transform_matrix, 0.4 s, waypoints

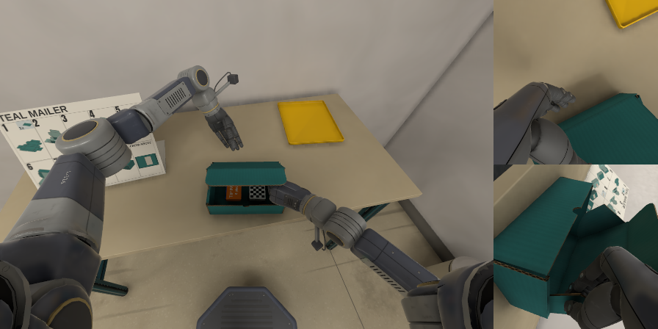R 451 -103 961, 90 -1 -43, 3 100 3, 0, tips 14 34 123, 21 45 124, 4 47 122, -12 53 120, -28 48 109. L 573 33 998, -69 -43 -58, -68 11 72, 96, tips 15 12 123, 21 -105 124, 4 -107 126, -13 -106 122, -27 -102 104. Base. Head 0 52. Camera 108 0 1489, 61 0 -79, 0 -100 0
right matrix: -0.428 0.025 0.903 0.451 0.037 0.999 -0.010 -0.103 -0.903 0.029 -0.429 0.961; gripper: 0.000; thumb: 0.014 0.034 0.123; index: 0.021 0.045 0.124; middle: 0.004 0.047 0.122; ring: -0.012 0.053 0.120; little: -0.028 0.048 0.109
left matrix: 0.249 -0.683 -0.687 0.573 -0.895 0.109 -0.433 0.033 0.371 0.723 -0.584 0.998; gripper: 0.096; thumb: 0.015 0.012 0.123; index: 0.021 -0.105 0.124; middle: 0.004 -0.107 0.126; ring: -0.013 -0.106 0.122; little: -0.027 -0.102 0.104
base: 0.000 0.000 0.000
head: 0.000 0.907

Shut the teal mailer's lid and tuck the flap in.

right matrix: -0.438 0.027 0.898 0.452 0.033 0.999 -0.014 -0.104 -0.898 0.024 -0.439 0.957; thumb: 0.020 0.064 0.110; index: 0.018 0.024 0.112; middle: 0.005 0.043 0.120; little: -0.027 0.047 0.109
left matrix: 0.247 -0.685 -0.686 0.558 -0.896 0.109 -0.431 0.026 0.370 0.721 -0.586 0.984; thumb: 0.015 0.013 0.123; little: -0.028 -0.104 0.102
